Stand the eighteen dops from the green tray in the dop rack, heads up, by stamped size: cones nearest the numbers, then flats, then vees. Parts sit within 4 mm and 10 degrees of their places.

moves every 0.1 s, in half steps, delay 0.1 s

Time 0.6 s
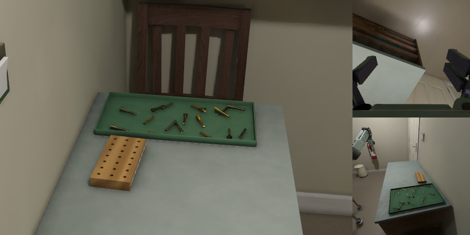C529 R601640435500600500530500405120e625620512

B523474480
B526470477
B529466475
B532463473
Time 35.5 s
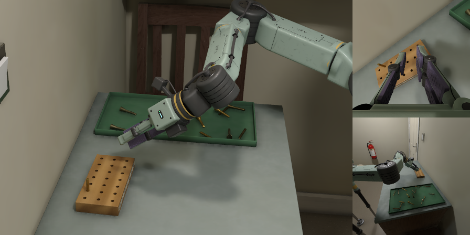C529 R483667541429568518555538574020e553624617

R535504579478516475500
R536502585479518473500e557516566
R538502583480518475500e556514556
R540502581482520475500e555516552
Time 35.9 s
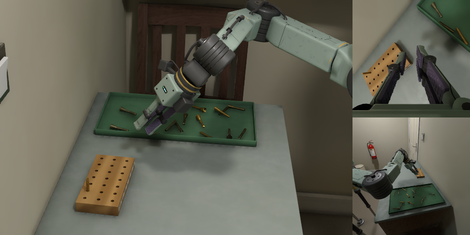C529 R492667558444582513570538560020e565629631

R542502580481520473500e554518546
R537504579482520475500e551518538
R536502585484522474500
R538506583486524474500
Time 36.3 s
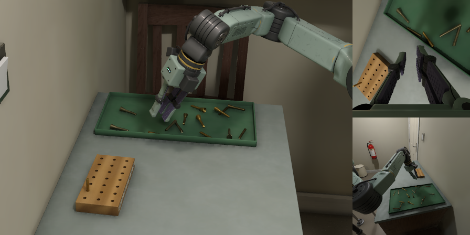C529 R500668576462592508585531543020e577633640

R537510579486526474500
R537512575486526474500e540510522
R534512573488524474500e542484519
R534512569490526473500e541470518
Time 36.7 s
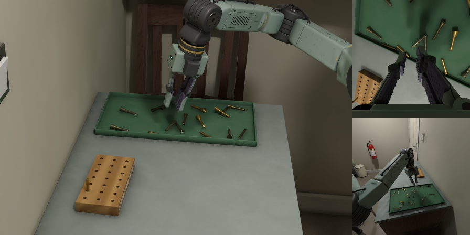C529 R508670592481598503596517524020e587634646

R532514562492528477500e533480513
R527520554492528479500e528482510
R522526545493530481500e521476507
R513534530496534487500e513488504
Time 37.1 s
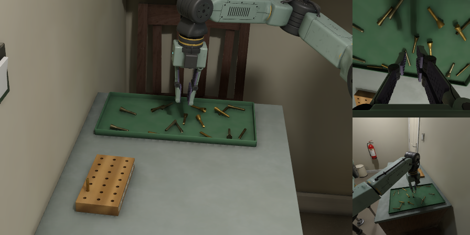C529 R514674604498600498600502502020e594629648

R505542515499534494500e507506503
R501548504500520498500e505520503
R498540500
R500524498
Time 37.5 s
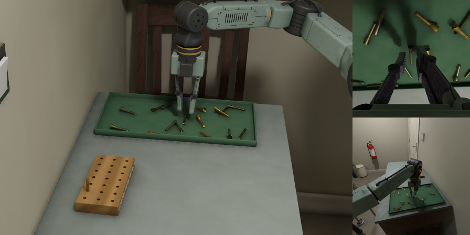C529 R515683606500600498599499486020e595632649

R500508498502500502500
R500500500
R500498500500500500500
hold
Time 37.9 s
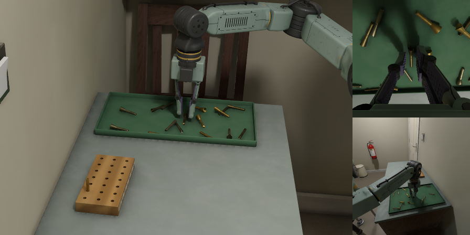C529 R515684606500600498599500486020e595632649

R500502500
R498510498
R498520498500498500500
R498518498
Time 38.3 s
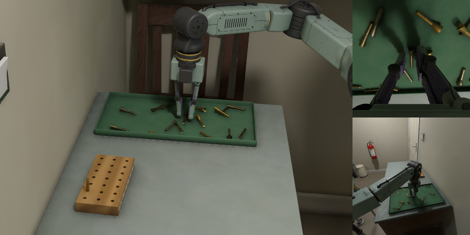C529 R515686606500600498599500487020e594634649

R500512500
hold
hold
hold
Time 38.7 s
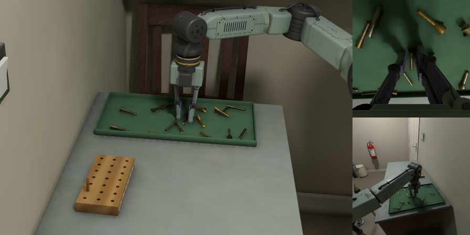C529 R515688606500600498599500487020e594635649

R498502500500500500480
R498504500
hold
hold
hold
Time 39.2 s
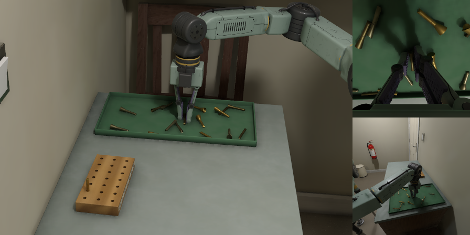C529 R515688606500600498599500487010e594635649

hold
hold
R500476502
R500452502498494500500
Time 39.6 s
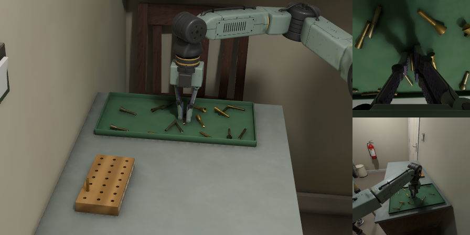C529 R514686606500600498599500487009e594634649

R498442498500482500500e495470497
R492446491500470502500e491468493
R484454478504466510500
R475464470505470517500
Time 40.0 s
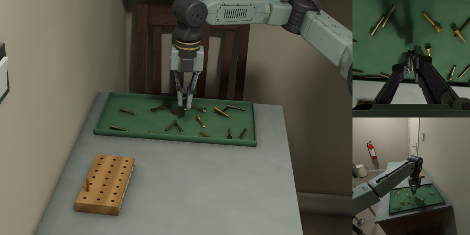C529 R513675604497600499600503506009e593629648

R470470464506472521500
R467476459508472523500
R466480455508472525500
R465484449508474525500e485492492
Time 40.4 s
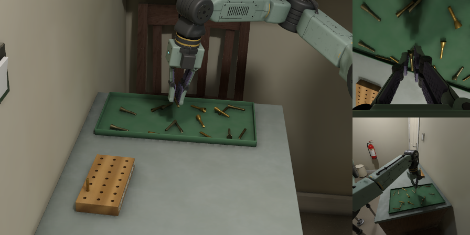C529 R506669595481598502595518527009e590627646

R464490443510476527500
R462496443512478526500
R462498441512476526500
R460498440514476526500
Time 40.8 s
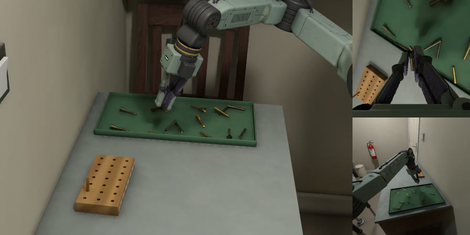C529 R498668583462592506583532545009e584626643

R460498440515478528500e466490479
R460500440517480528500
R462500441517480528500
R460500442519482527500
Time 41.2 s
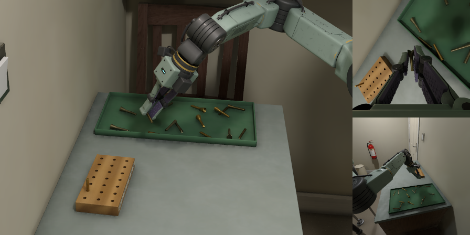C529 R489668570443582509568540562009e576625638

R460498444519482527500
R463496447520482525500
R465496447520484525500
R465498445521484527500
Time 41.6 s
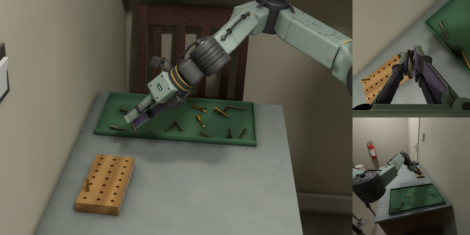C529 R480667558428568512551541576009e567623631

R465500447523486527500e459488458
R466500455525486526500
R469502459526488524500
R471508460526488524500
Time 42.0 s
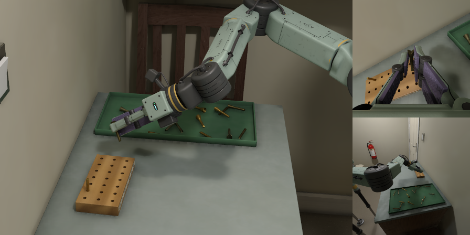C529 R473667548415551514535534587009e558621622

R473512462526490524500
R478514465526490524500
R483516470528490522500
R486518478530492521500
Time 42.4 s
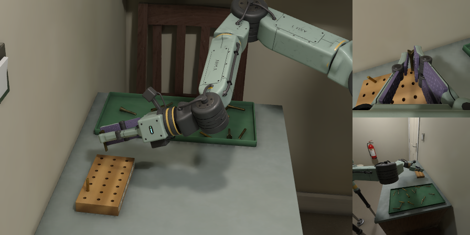C529 R468670540407532516523520595009e551622612

R490524486526494522500
R494528491522496523500
R497524496513498520500
R500520498506500513500
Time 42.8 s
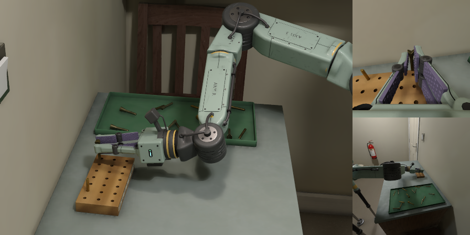C529 R466675538402514517518508598009e546626606

R500512502501500506500
hold
hold
hold
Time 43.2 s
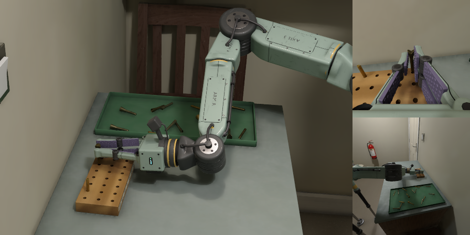C529 R466677538402511517518508598009e545628605

R500502500
R500506500
hold
hold
hold
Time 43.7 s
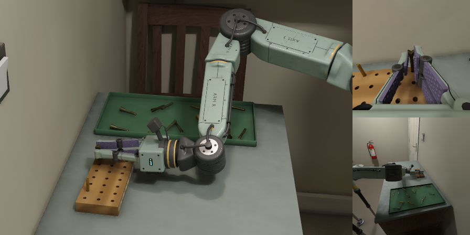C529 R466678538402511517518508598009e545628605

R500502500
R500506500
R500508500
R500508500
hold
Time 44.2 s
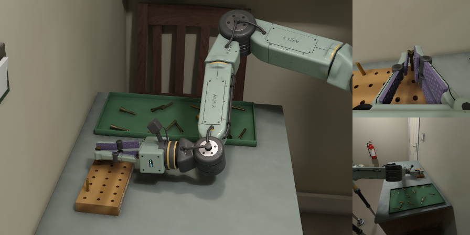C529 R466679538402511517518508598009e545629605

hold
hold
R498504502
R498508502e500498498
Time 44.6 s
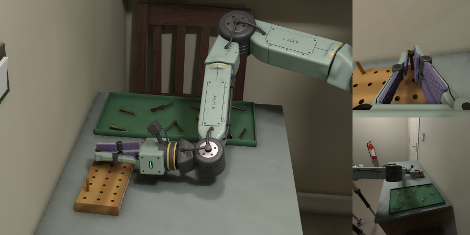C529 R466680538402511517518508598009e545630605

hold
R500502500
hold
hold
R500500500500500500515
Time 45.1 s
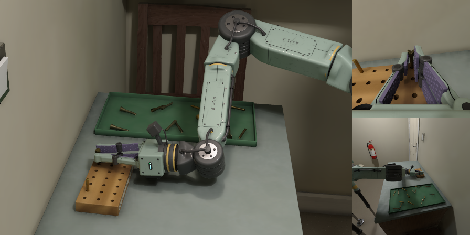C529 R466680538402511517518508598009e545629605

R500500500500500500508
hold
hold
hold
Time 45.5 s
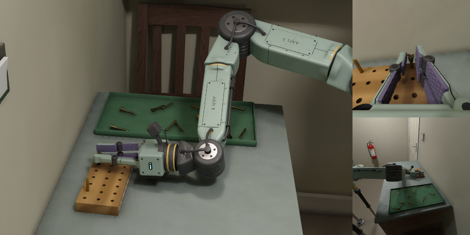C529 R466680538402511517518508598018e545630605

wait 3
R506498499
R518496497
R526484496
R525466494
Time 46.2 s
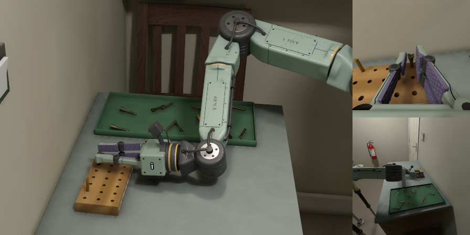C529 R469680538402511517518508598018e545629605

R518462497
hold
hold
hold
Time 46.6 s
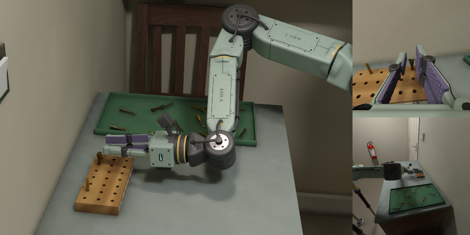C529 R472674537402511517518508598018e546626606

R500500498
hold
hold
R500500498
hold
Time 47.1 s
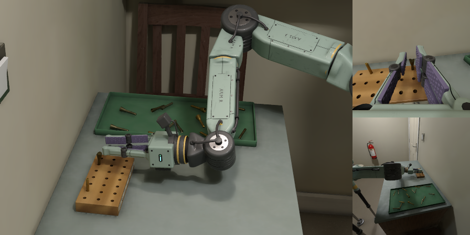C529 R472674537402511517518508598018e546626606

hold
hold
R500484502499500492505
R500470502496500487500
R500468502486502486500
